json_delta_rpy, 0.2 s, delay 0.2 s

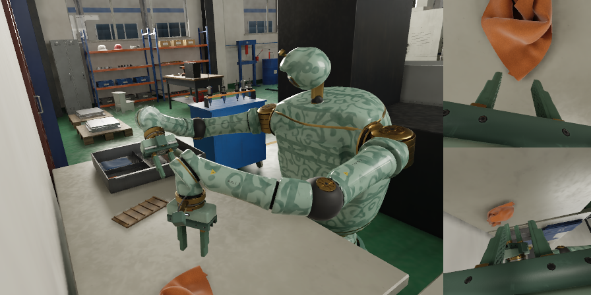R 581 -185 208, 1 69 -72, -100 1 0, 36. L 635 76 109, 5 -1 -100, 55 -83 4, 48. Base. Camera 868 639 570, -48 -82 -32, -85 53 -7

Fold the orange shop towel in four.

{"right": {"position": {"x": -2.2, "y": -6.2, "z": 0.0}, "rotation": {"roll": 2.3, "pitch": -0.5, "yaw": 0.0}}, "left": {"position": {"x": -3.5, "y": -6.5, "z": -7.9}, "rotation": {"roll": 0.2, "pitch": 0.6, "yaw": -6.9}}}
